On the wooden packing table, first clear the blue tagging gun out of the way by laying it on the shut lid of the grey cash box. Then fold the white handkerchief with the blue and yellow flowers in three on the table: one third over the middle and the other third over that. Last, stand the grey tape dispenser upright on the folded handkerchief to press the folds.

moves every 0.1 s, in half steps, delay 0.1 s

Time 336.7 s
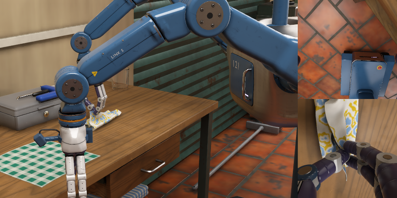C517 R456627635521597492591477466000t500495646i512503647m488504647e514523649 L461625491500600500478500597126t500575645i512426647m488426647e536528508

R490508511493506479500
R489510509493506479500
R491512509495504478500
R492514508496506480500
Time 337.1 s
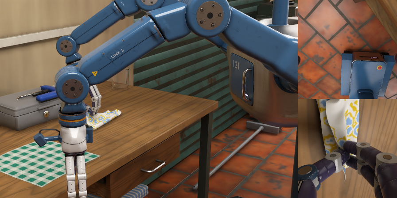C517 R453629637536592485585461464000t500495646i512502647m488504647e507534647 L461625491500600500478500597126t500575645i512426647m488426647e536528508

R497514508495506483500
R505508507497504488500
hold
hold
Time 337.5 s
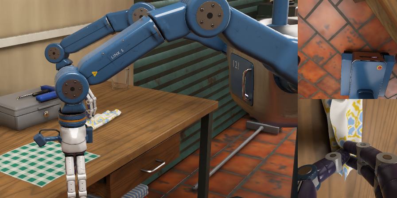C517 R450632638547586481578449464000t500495646i512502647m488503647e502549645 L460625491500600500478500597126t500575645i512426647m488426647e536528508

hold
R513498501500500500500
hold
R510498502502500504500t500509496i500495497m500493497
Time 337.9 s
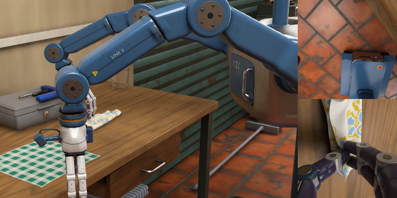C517 R450632638547586481578449464000t500495646i512502647m488503647e502549645 L461625491500600500478500597126t500575645i512426647m488426647e536528509

R505498507503502512500t500500498i500503499m500502499
R501498508504502520500t500490499i500512500m500511499
R501496508508502523500t500486500i500515501m500514500
R502494505510500522500t500487500i500513500m500513500
